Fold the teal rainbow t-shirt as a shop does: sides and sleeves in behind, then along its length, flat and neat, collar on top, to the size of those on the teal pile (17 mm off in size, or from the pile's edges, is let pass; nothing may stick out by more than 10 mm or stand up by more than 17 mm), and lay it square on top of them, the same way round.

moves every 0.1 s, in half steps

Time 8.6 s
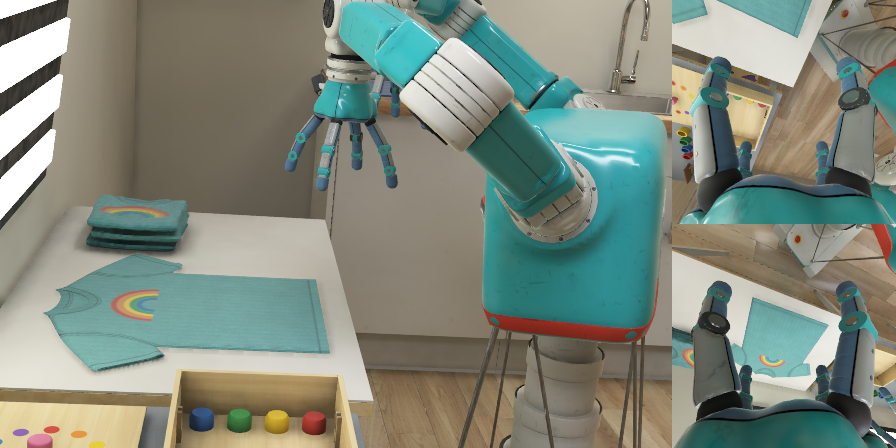C516 R526565657500600499467499405126t500427623i572500623m500572623r428500623e559523720 L509571577500600500533500594126t500573623i573500623m500427623r427500623e536532511

R502498501 L502498501
Li502500499r498500499
Li508500496r492500496
Li514500492r486500492
Li519500488r481500488
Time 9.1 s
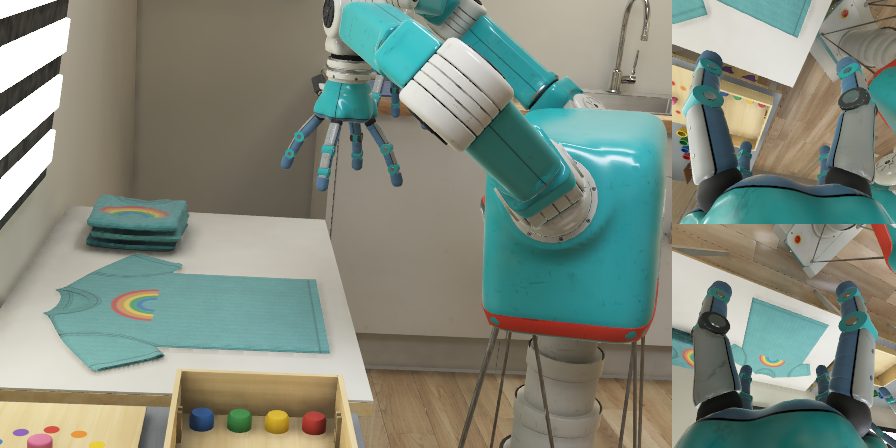C516 R526565657500600499467499405126t500427623i572500623m500572623r428500623e559523721 L509571577500600500533500594126t500573623i582500618m500427623r418500618e536532511

Li514500491r486500491
Li510500493r490500493
Li505500496r495500496
Li503500497r497500497
hold
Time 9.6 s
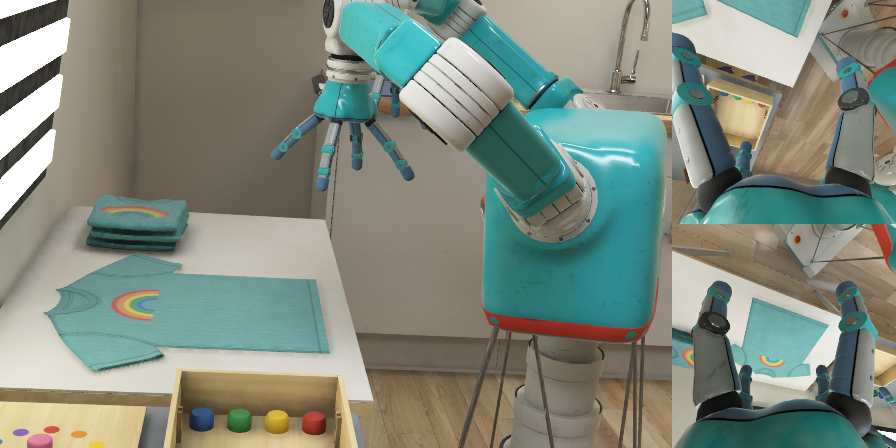C516 R526565657500600499467499405126t500427623i572500623m500572623r428500623e559523721 L509571577500600500533500594126t500573623i595500609m500427623r405500609e536532511

Ri502500499r498500499
Ri509500496r491500496
Ri512500494r488500494
Ri520500487r480500487
hold
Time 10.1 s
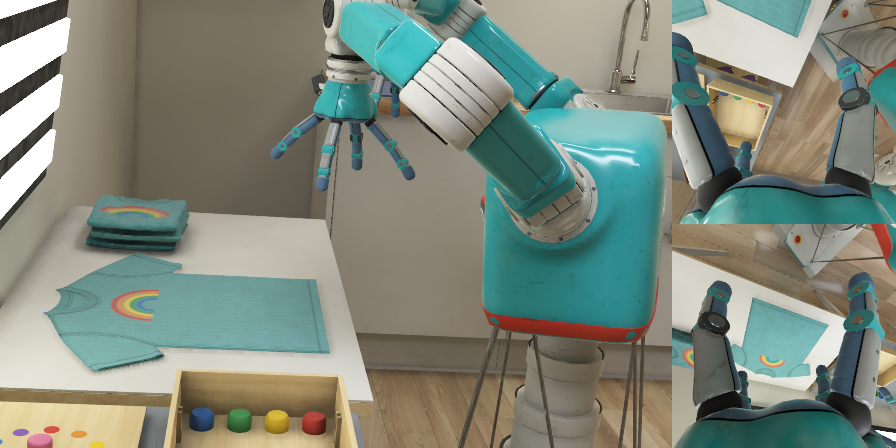C516 R526565657500600499468499405126t500427623i585500617m500572623r415500617e559523721 L509571577500600500533500594126t500573623i596500608m500427623r404500608e536532511

hold
Ri506500496r494500496
hold
hold
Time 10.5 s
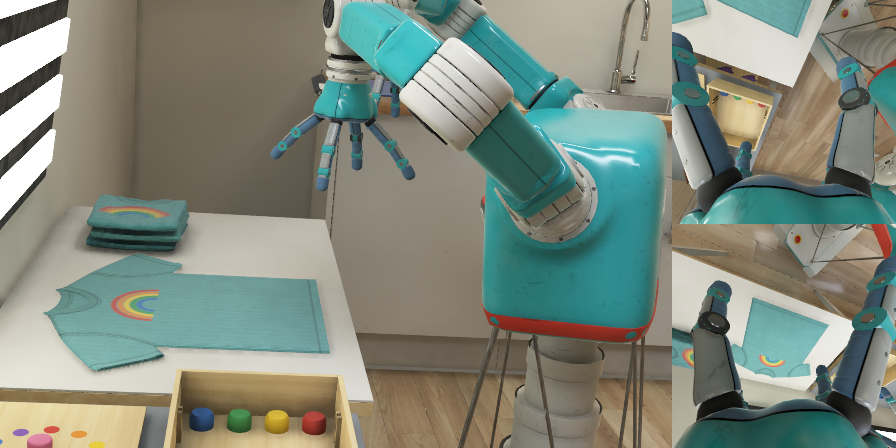C516 R526565657500600499468499405126t500427623i597500608m500572623r403500608e559523721 L509571577500600500533500594126t500573623i596500608m500427623r404500608e536532511

B505500497
Ri501500499r499500499 B517500489
B531499477
B542499467
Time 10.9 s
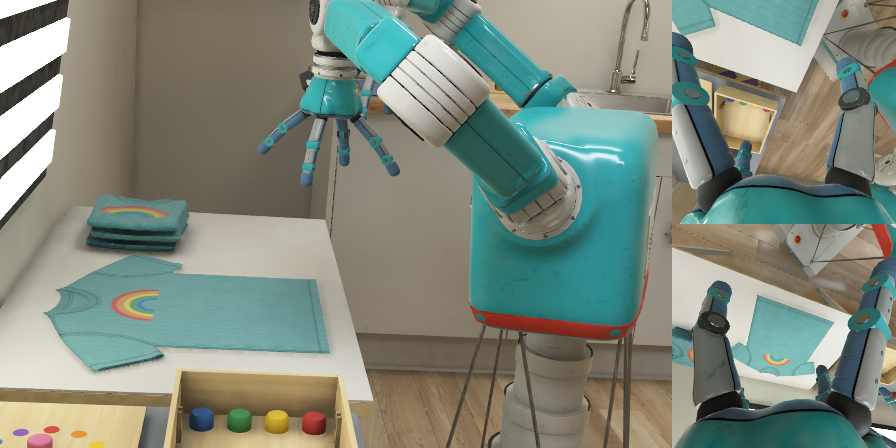C516 R521565662500600499465500406126t500427623i595500610m500572623r405500610e555523725 L501571582500600501536500593126t500573623i596500608m500427623r404500608e526532516

B550499462
B553498461
B550496466
B542496476
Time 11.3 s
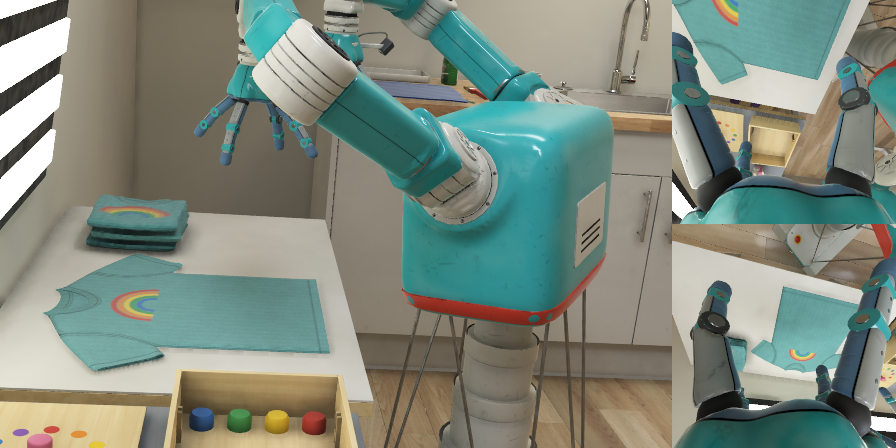C516 R504565681500600499453499412126t500427623i595500610m500572623r405500610e547523738 L474571605500600500548500588126t500573623i596500608m500427623r404500608e490532535

L503496499 B529495492
B515494506
hold
hold
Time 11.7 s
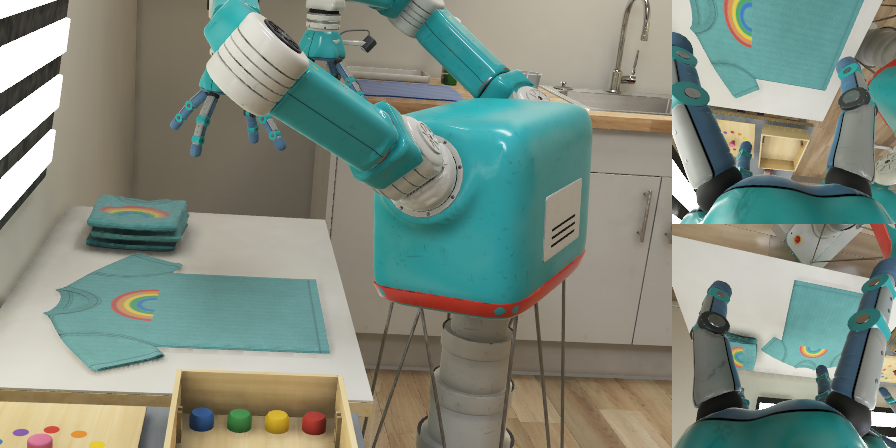C516 R498565686500600499451499413126t500427623i595500610m500572623r405500610e542523742 L466571611500600500550500587126t500573623i596500608m500427623r404500608e482532541

hold
hold
hold
R503496497
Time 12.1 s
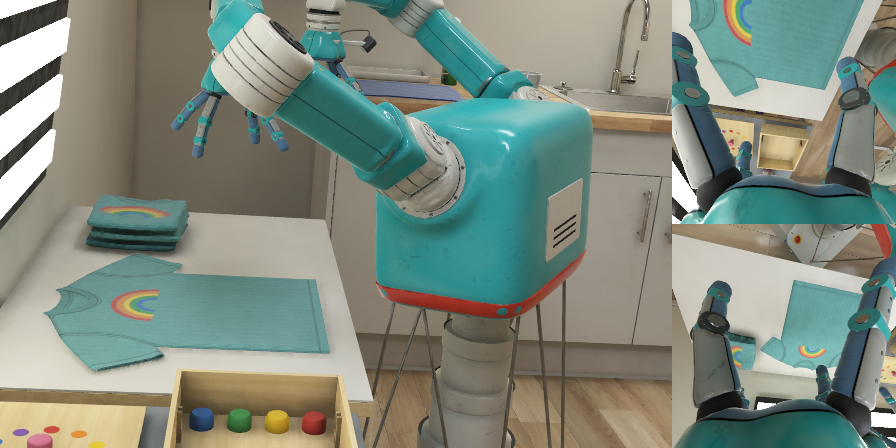C516 R498565685500600499452499412126t500427623i595500610m500572623r405500610e542523742 L467571610500600500549500587126t500573623i596500608m500427623r404500608e483532540

hold
L501498498
hold
Rt500501500m500499500 L500498500t500499500m500501500 B500500500
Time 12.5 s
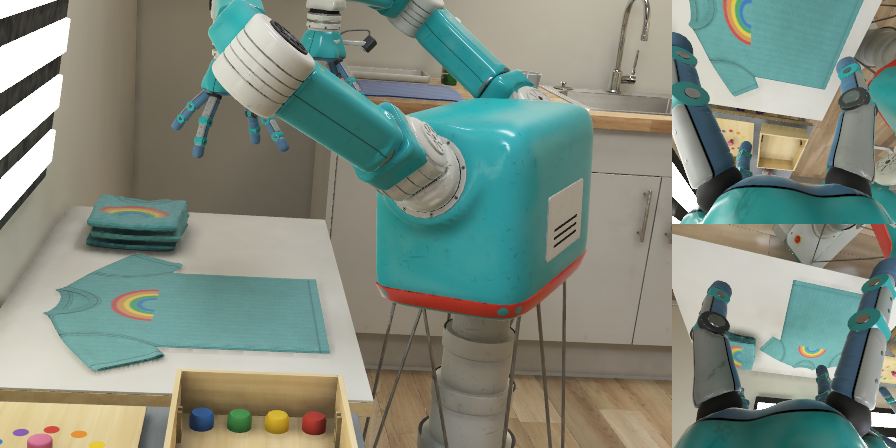C516 R498565685500600499452499412126t500427623i595500610m500572623r405500610e542523742 L467571609500600500549500587126t500573623i596500608m500427623r404500608e483532540

R502502494500496500500t500505501i501500499m500493502r499500499 L491502508500496500500t500495502i500500501m500507503r500500501
R503506490500492500500t500503500m500498500 L481508515500494500500t500498500m500502500
R500512487500488500500t500505501m500493502 L471512520500492500500t500495501m500508502
R499514483500486500500t500514503i499500501m500480504r501500501 L465514525500490500500t500486503i495500504m500522504r505500504
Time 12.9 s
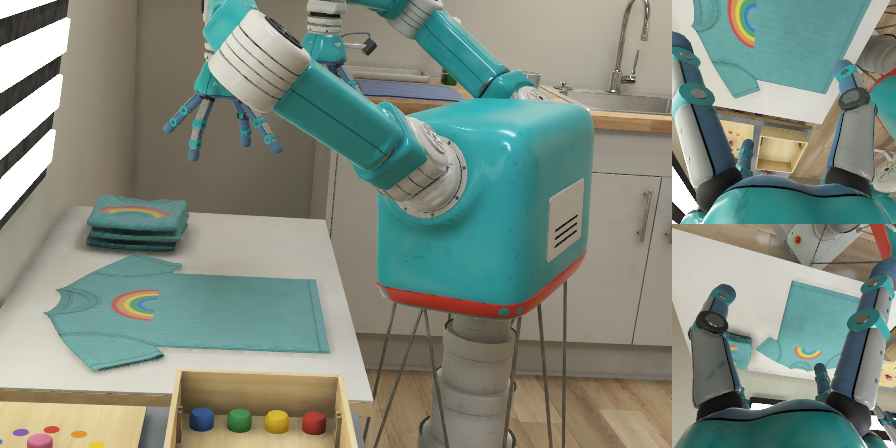C516 R498567683500600499457499410123t500432624i594500610m500568624r406500610e541524741 L463573612500600500545500589123t500569624i596500608m500432624r404500608e481531543

R502514480500484500500t500503499i502500498m500498499r498500498 L460516527500486500500t500497499i499500500m500502499r500500499
R502516480500482500500t500500498m500503497 L458518529499486502500t500500498i501500499m500497497r499500499
R500518479500480500500t500497498m500506497 L453520531499486502500t500503497m500493496
R501518477500480500500t500502499m500500498 L449520534500484500500t500498499m500499498e477490541
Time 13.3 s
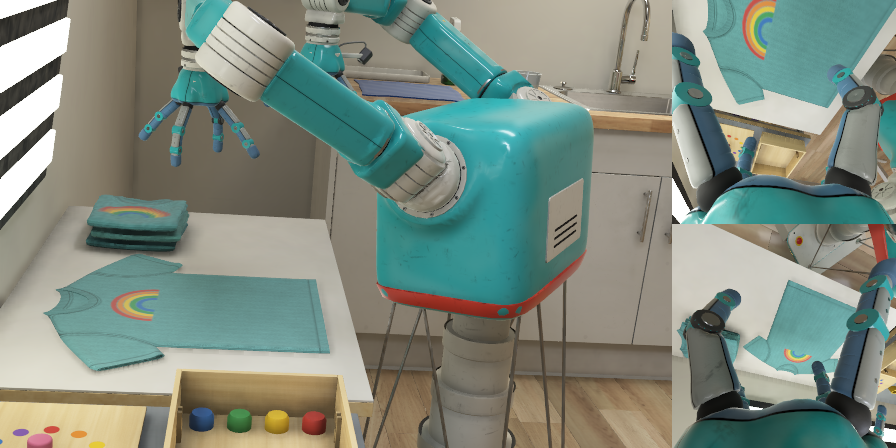C516 R498571680500600499467499405113t500437624i594500610m500563624r406500610e538526739 L455576618500600500537500593113t500564624i595500609m500438624r404500609e475530550

R503518476502480501500t500505500m500497499 L449522534502484501500t500495500m500503499e478490543
R503518476502478501500t500506500m500494500 L449522536501484503500t500493500m500504500
R501520475500478500500 L449522534499484502500t500495500m500505500
R501520477500480500500t500505500m500495500 L449520534500484500500t500495500m500505500
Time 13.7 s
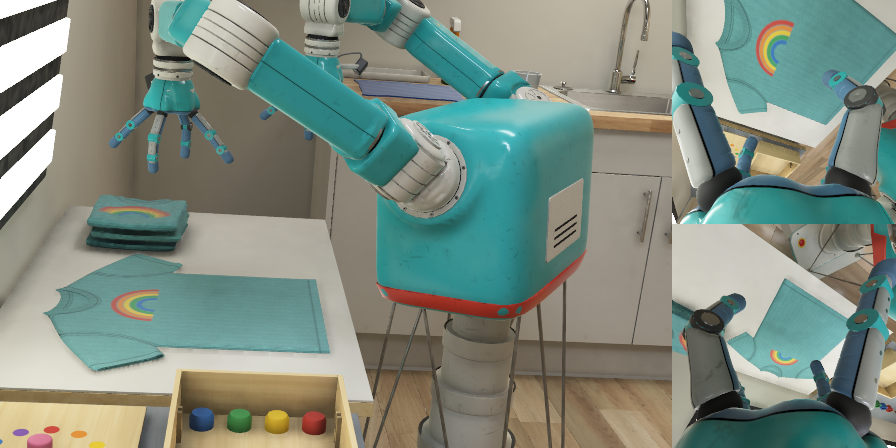C516 R498575674500600500483500401104t500442623i594500610m500559623r406500610e534529736 L443582626500600500525500597104t500558623i596500608m500440623r404500608e470528560

R501518477500480500500t500507500m500496500 L452520533502484501500t500494500m500505500
R501516477499482502500t500504500m500496500 L455518530501486503500t500492500m500505500
R502514480499484502500t500506500m500495500 L459516529499488502500m500505500
R503514482500484500500t500503500 L463516526499488502500t500498500m500505500
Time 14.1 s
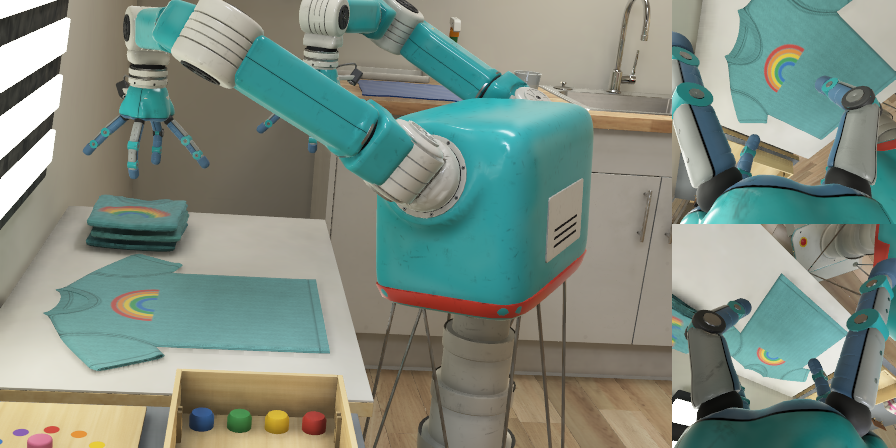C516 R498580669500600500499500400091t500449623i594500610m500553623r406500610e532532733 L431587634500600500513500599089t500549623i596500608m500447623r404500608e465530570

R503512484500486500500t500501500m500496500e493504487 L468514521500490500500t500501500m500505500
R502508486500490500500t500501500m500495500e497500491 L474510517500492500500t500501500m500505500
R502504492500494500500m500495500 L486504510t500498500m500504500
Rt500502500 L497498503501498503500t500497500
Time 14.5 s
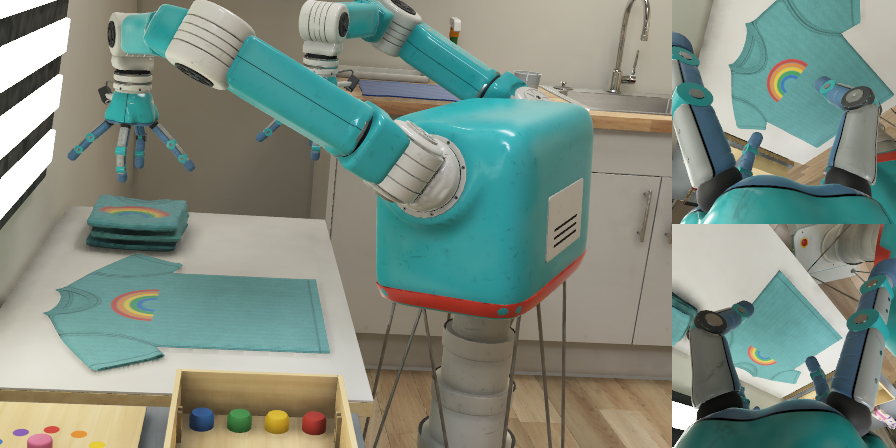C516 R498582667500600500507500400084t500451623i594500610m500548623r406500610e531532731 L425590639500600500507500600084t500550623i596500608m500452623r404500608e462532576

Rt500503500 Lt500499500m500504500
Rt500504500i501500499m500491500r499500499 Lt500492500i497500503m500514499r503500503
Rt500501500i502500498m500499500r498500498 Lt500499500i500500501m500503500r500500501
Ri503500497m500501500r497500497 Lm500496500
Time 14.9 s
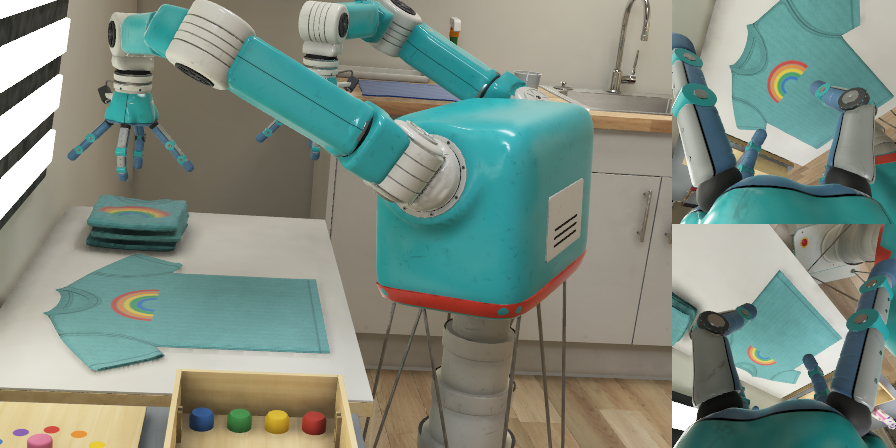C516 R498583667500600500507500400075t500454623i594500611m500543623r406500611e531532731 L425590639500600500507500600070t500544623i595500609m500461623r405500609e463532576

R503496499 L503496499i501500499r499500499
R503494499 L504494499t500501500
Rr498500498 Lm500498500
Rm500501500 L503496499
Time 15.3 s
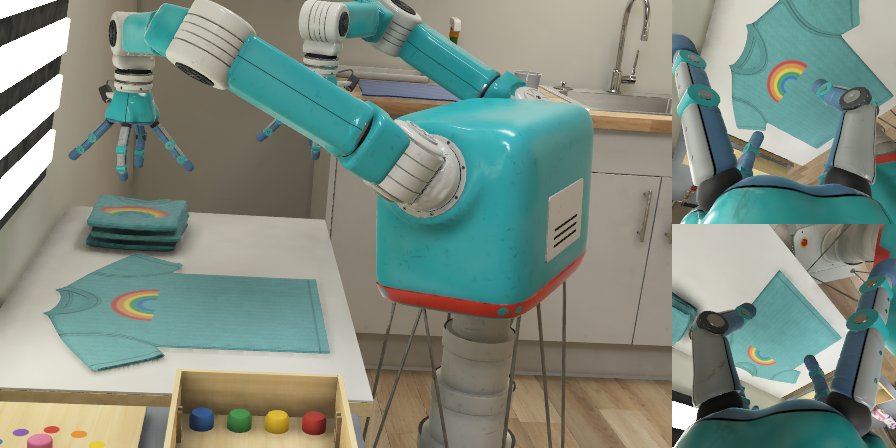C516 R498582667500600500507500400079t500454623i594500610m500546623r406500611e531532731 L425589638500600500507500600079t500546623i595500610m500454623r405500610e463531576

hold
hold
R503510497t500502500i502500498m500497500 L492504504500498500500t500498500m500504500
R504524493t500507499i501500499m500490499r498500499 L482512509t500493499i500500499m500511499r500500499
R505532491t500503500i502500498m500496500r497500497 L477518514500496500500t500497500i501500499m500504500r499500499
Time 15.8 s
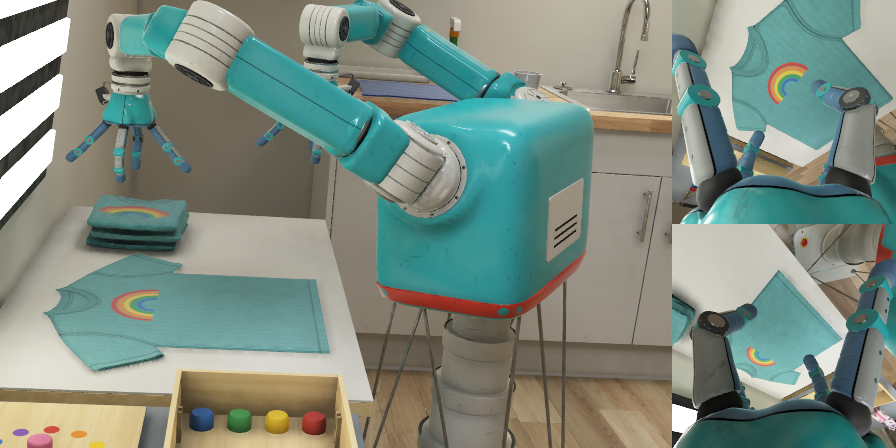C516 R499585666500600500507500400073t500456623i594500611m500543623r406500611e530534731 L424591639500600500506500600073t500544623i595500610m500458623r405500610e462532578

R505536491t500512498i500500499m500484497r499500499 L476520516500496500500t500489499i499500500m500515498r501500500e490508531
R507540492t500502500i503500497m500499500r498500498 L474524515500496500500t500498500i503500497m500500501r497500497
R507544492t500506500i503500498m500492499r500500501 L472528516500494500500t500494499i502500498m500508499r498500498
R505548491t500500501i502500498m500503501r499500499 L472536516500494500500t500500501i502500498m500497501r498500498
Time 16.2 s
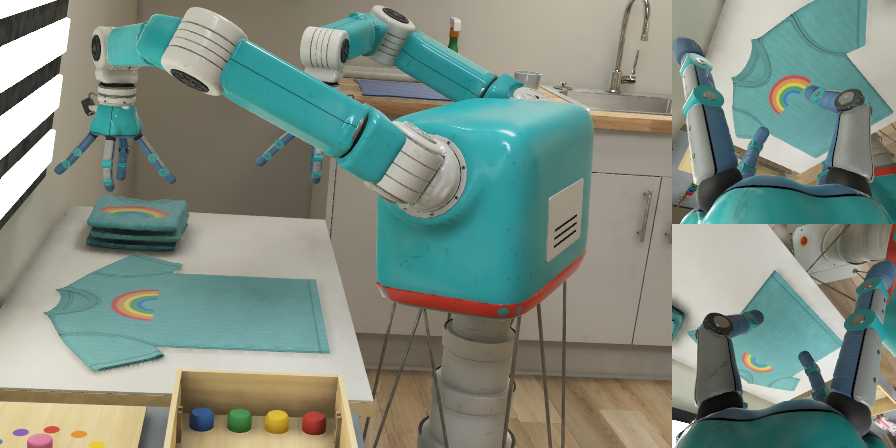C516 R500594664500600500507500400059t500463623i593500611m500535622r404500609e528538731 L417597643500600500502500600059t500537623i592500612m500465623r408500612e459536584

R505552489t500503501i503500497m500499501 L472538516499494502500t500497500i504500496m500501500r496500496
R505554491t500502500i502500498m500497500e490520493 L474540517499494502500i504500496m500504500r496500496
R507556492t500509498i499500501m500487497r501500500 L474544517500494500500t500492498i503500498m500514497r497500498
R506558494t500504500i501500499m500498500r498500498 L477548514502494501500t500496500i504500496m500503500r496500496
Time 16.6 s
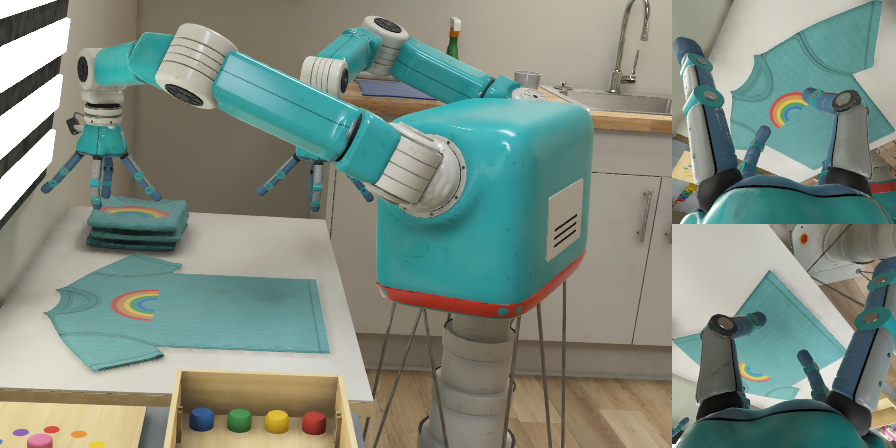C516 R501607662500600500507500400049t500467623i595500609m500530622r407500611e525543729 L411607647500600500497500600050t500533622i592500612m500470622r408500612e456542592

R504560495t500510498i498500502m500488497r499500499 L479548512502494501500t500497501m500502501
R504558495t500501501i502500499m500501502r496500496 L484548510499494502500t500498501r497500497
R506558495t500504499i499500500m500494499r497500497 L486550510499496502500t500497499i501500499m500506498r499500499
R505556497t500508497i498500502m500488496r499500499 L487552508t500498500i501500499m500501500r499500499
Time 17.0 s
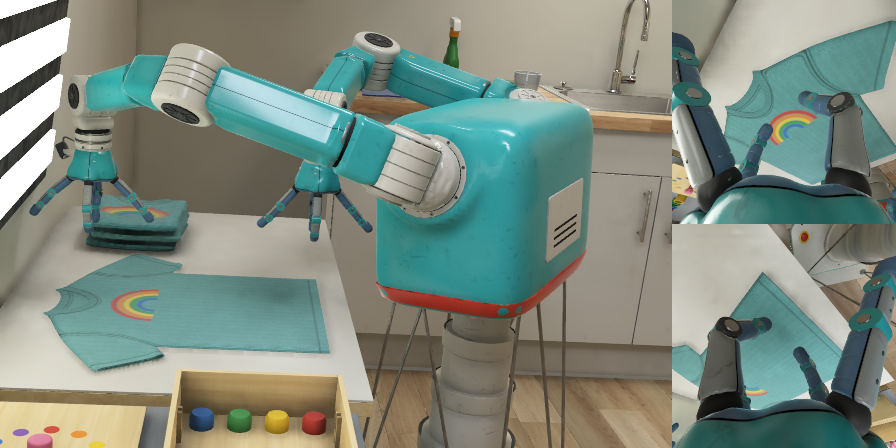C516 R502620661500600500507500400038t500473622i595500610m500525622r408500612e523551728 L407618650500600500493500600043t500529623i595500609m500473623r404500609e454549597

R503552497t500499501i501500499m500501501r496500496 L489552507t500496499i500500501m500506498r501500501
R503550499t500497502m500506502r497500497e493522489 L492552504t500499501i501500500m500498501r499500500
R503548499502500501500e494520492 L494550505t500498499i499500501m500504499r500500501
R503542499i503500497 L497548503t500500501i499500500m500497501r499500500
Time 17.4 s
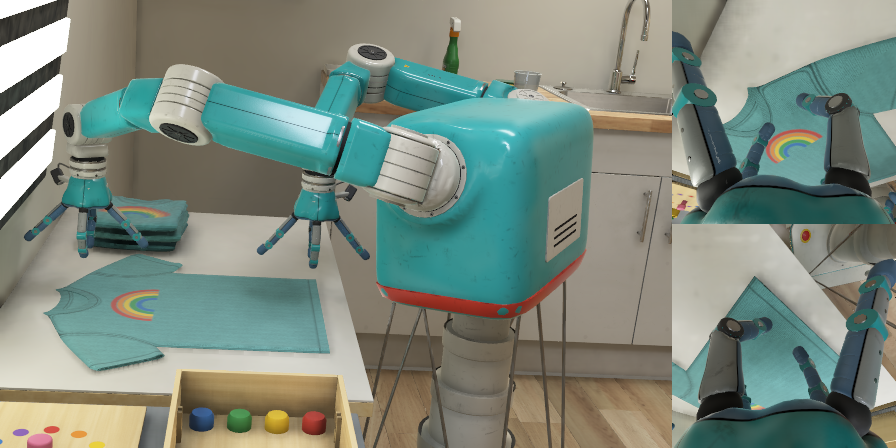C516 R502632661500600500507500400038t500474623i593500611m500525622r409500613e521556727 L405630651500600500493500600038t500527623i596500609m500475622r404500608e453557601

R503538499i503500497 L497544503i500500499m500498501
R503532499i503500497 L499536502i502500498
R503526499 L500530500i502500498
R500514500 L500516500
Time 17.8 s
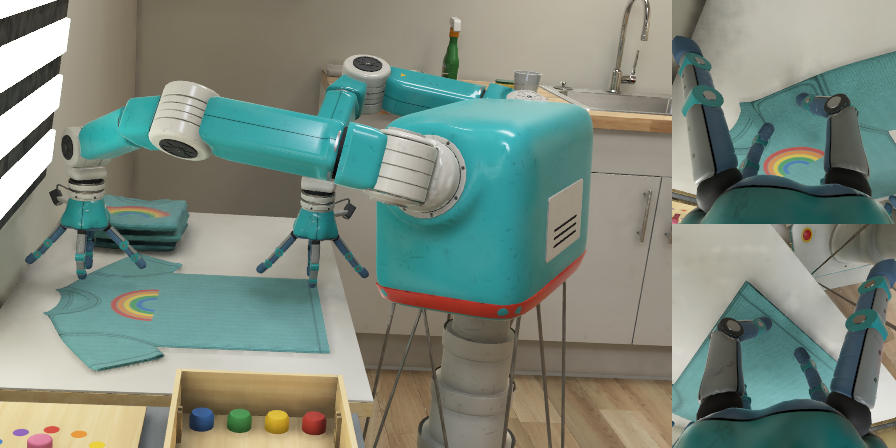C516 R502640660500600500507500400040t500473623i594500611m500527623r409500613e520561726 L404640652500600500493500600039t500527623i593500612m500474623r404500609e452563602

L502504501i502500498
Li504500496
hold
R503498499
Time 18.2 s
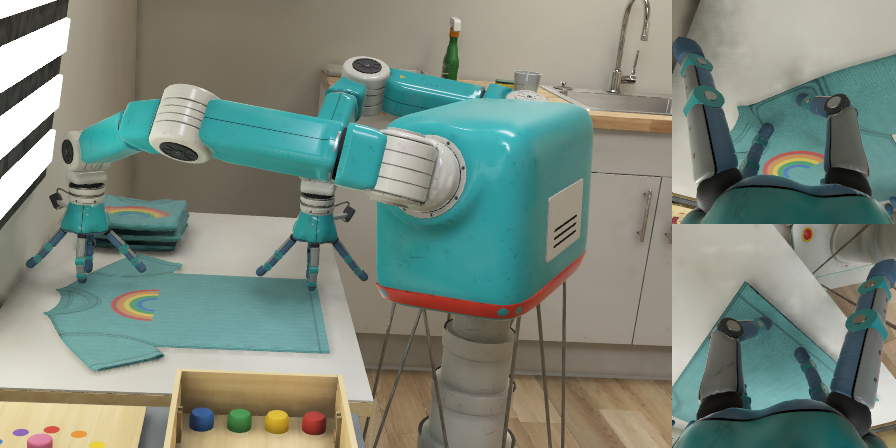C516 R502641661500600500507500400040t500473623i594500611m500527623r409500613e520562726 L404641652500600500493500600039t500527623i592500612m500474623r404500609e452564603

R503500499 L501500498
R502504501 L501502498
R504506501 L501504498
R504506501 L501506498
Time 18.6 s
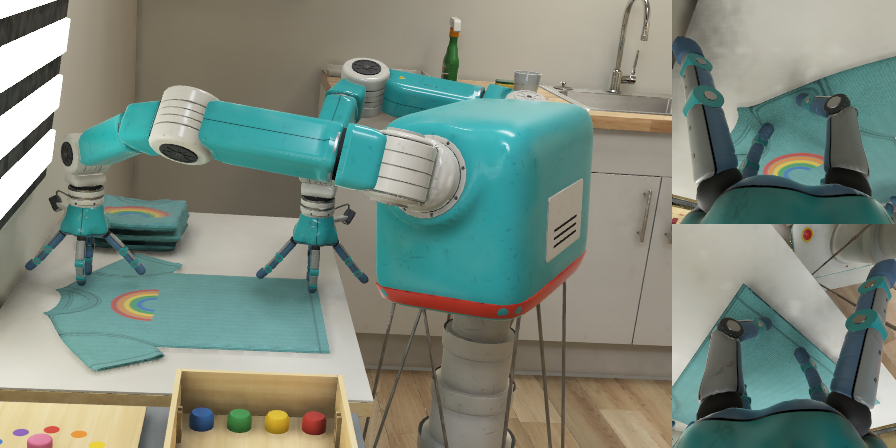C516 R502642661500600500507500400040t500473623i594500611m500527623r409500613e520562726 L404641652500600500493500600039t500527623i592500612m500474623r404500609e452564603

R504506501 L501508498
R504508501 L499506497
R504506501 L498504499
R502504501 L501504498
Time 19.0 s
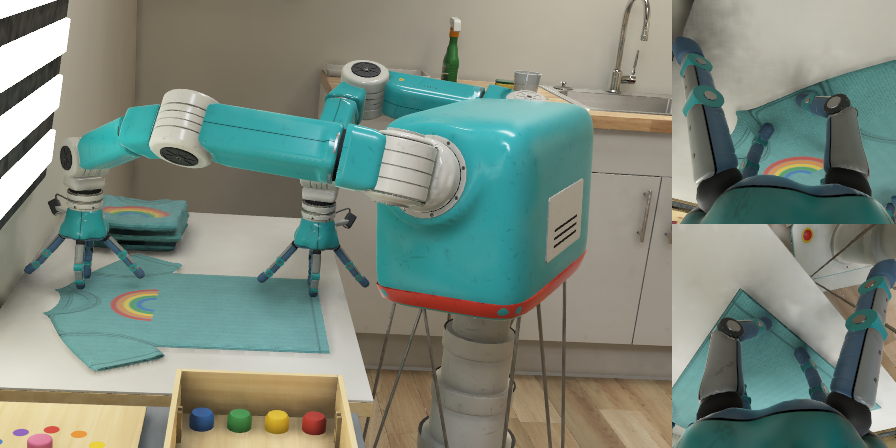C516 R503644661500600500507500400040t500473623i594500611m500527623r409500613e520564726 L403643652500600500493500600039t500526623i592500612m500474623r404500609e452566603

hold
L501504498t500501500
hold
Rm500500501
Rt500502500m500498501r495500495
Rt500507498i502500498m500492498r496500496 L503502499t500494498i503500497m500508497r501500501
R500500500t500514495i499500500m500482493r498500498 L503500499t500487495i501500499m500518493r505500504
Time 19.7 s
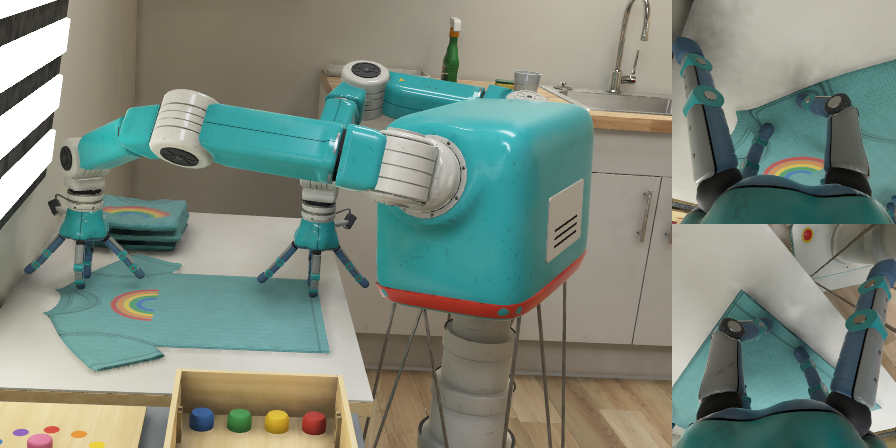C516 R503644661500600500507500400035t500476623i593500611m500525623r409500613e520564726 L403643652500600500493500600037t500525622i592500612m500475622r404500609e452566603

Rt500520491i497500502m500473486r501500501 Lt500480490i499500501m500528485
Rt500514494i496500503m500481490r503500502 Lt500480489i497500502m500528483r505500504
Rt500505499i497500503m500493498r503500503 Lt500489495i496500503m500515492r505500504
Rt500486507i505500496m500518510r495500496 L500496500t500497501i496500503m500504501r505500504
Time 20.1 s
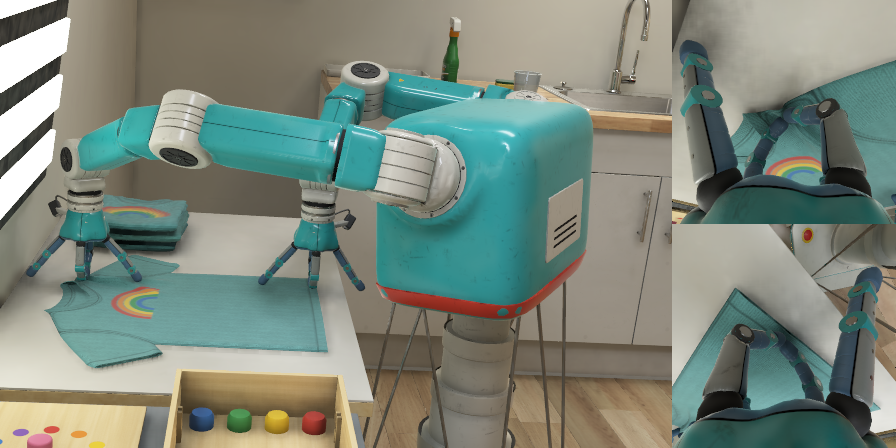C516 R503644661500600500507500400000t500492616i587500616m500503613r412500615e520564726 L404644652500600500493500600000t500509615i589500615m500497613r410500613e452566603

Rt500488507i506500496m500517510 Lt500499501i494500504m500501502r506500504
Ri506500495r496500496 Lt500499501i496500503m500499503r506500504
R503498499t500499501i505500495m500504502r497500497 Lt500497500i499500501m500499503
Ri503500497r496500497 Lt500499501i503500498m500496504r499500500
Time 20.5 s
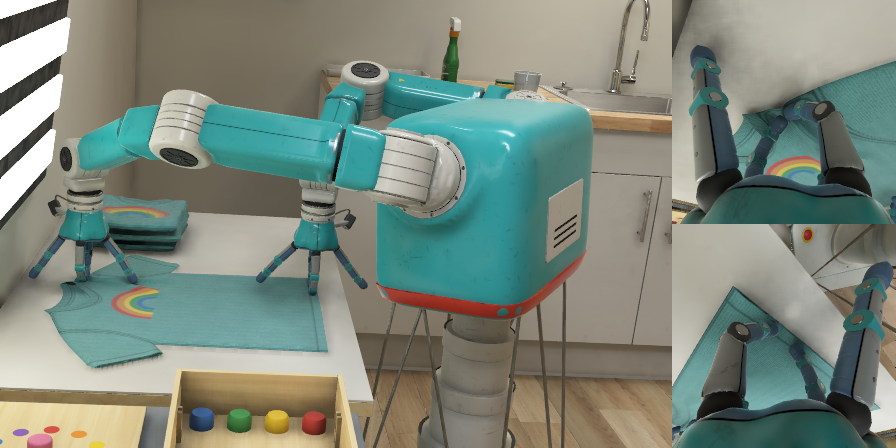C516 R503644661500600500507500400022t500482623i591500613m500517622r407500611e520564726 L403644652500600500493500600000t500509619i585500618m500496616r416500618e452566603

Ri505500496m500501501 Lt500503502i505500497m500491505r492500494
Rt500499501m500502502 Lt500509504i509500493m500487506r489500491
Rt500498501 Lt500509504
Lt500508503i507500494r492500493
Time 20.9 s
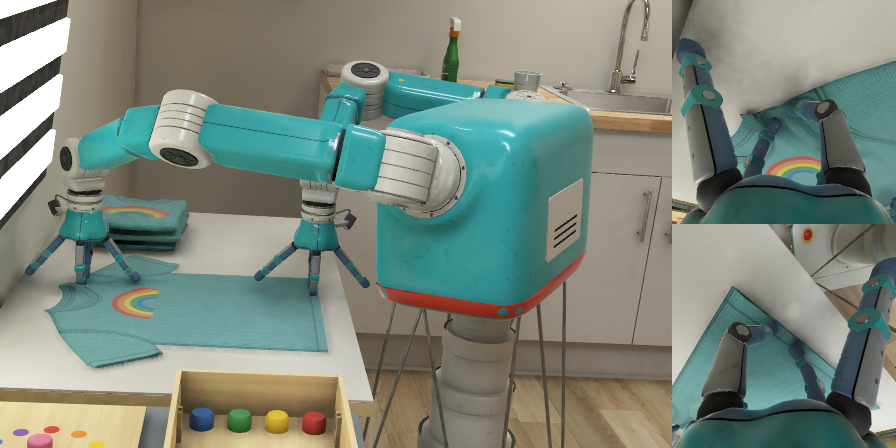C516 R503644661500600500507500400021t500483623i595500610m500517623r404500608e520564726 L403643652500600500493500600013t500514621i591500613m500487621r410500614e452566603

Lt500506502m500494502
Rt500498501 Lt500505501r494500495
Rt500499500m500501500 Lt500501500m500499500r497500497
Rt500504499m500495498r502500501 Lt500496499i501500499m500506498r499500499
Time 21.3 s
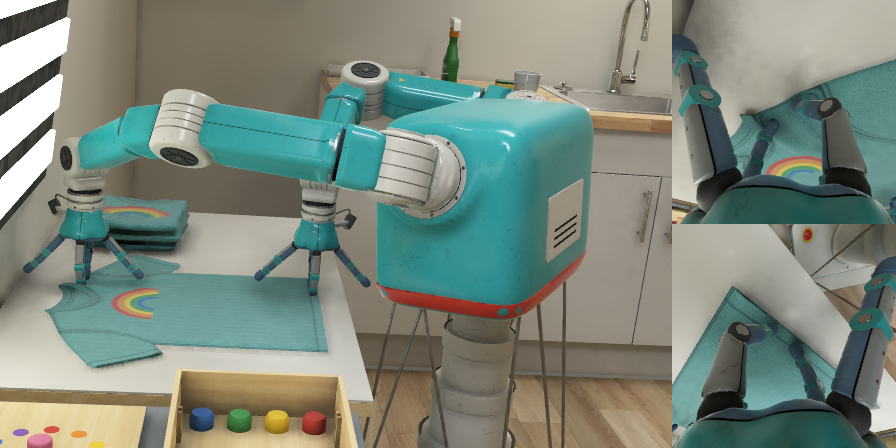C516 R503644661500600500507500400021t500482623i596500609m500517623r404500608e520564726 L403643652500600500493500600021t500518623i594500610m500483623r405500610e452566603

Rt500507497i497500502m500490495r505500504 Lt500491497i499500501m500511495r502500502
Rt500510495i494500505m500486493r505500504 Lt500487494i496500503m500517491r505500504
Rt500509495i493500505m500486493r505500504 Lt500488494i495500504m500516491r505500504
Rt500509496i495500504m500487493r505500504 Li494500504m500510495r505500504
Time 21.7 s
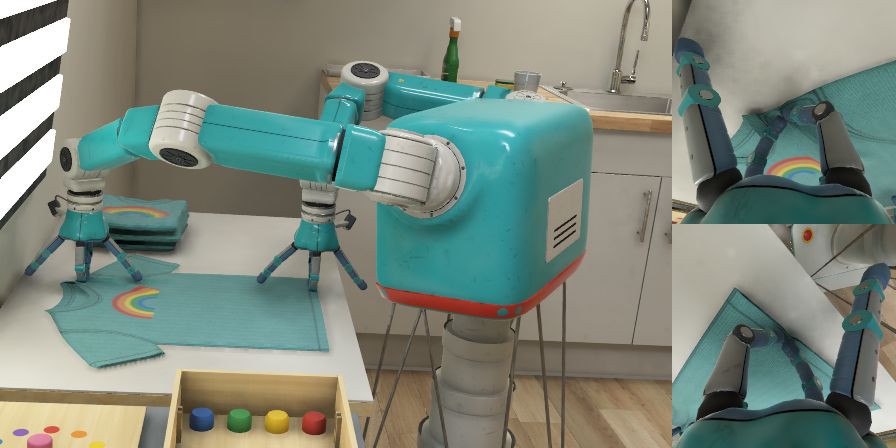C516 R503644661500600500507500400000t500492618i589500615m500504617r409500612e520564726 L403644652500600500493500600000t500508619i591500613m500496617r408500612e452566603

Rt500508496i497500502m500488493r505500504 Lt500493497i495500504m500509495r505500504
Rt500509495m500488492r506500504 Lt500492496i494500504m500511494r506500504
Rt500507496i499500501m500491495r506500504 Lt500489494i495500503m500514491r506500504
Rt500495503i511500491m500509506r491500493 Lt500488493i497500502m500515490
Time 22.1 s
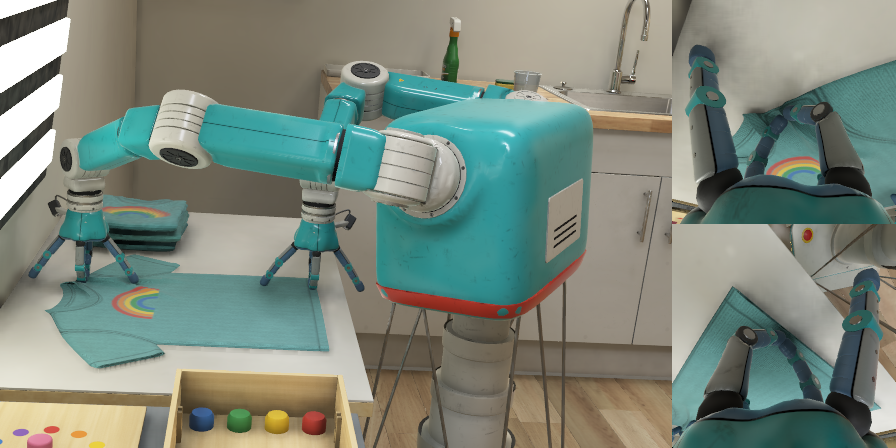C516 R503644661500600500507500400000t500493619i586500617m500501616r415500617e520564726 L403644652500600500493500600000t500508620i584500618m500496618r415500617e452566603

Rt500501501i507500494m500501503r492500494 Lt500486492i497500502m500517488r505500503
Rt500498503i509500493m500507505r490500492 Lt500485491m500518487
Rt500507498i502500498m500495497r498500498 Lt500482488i499500500m500522482
Rt500515492i496500503m500483488r504500503 Lt500479484m500526477r502500501
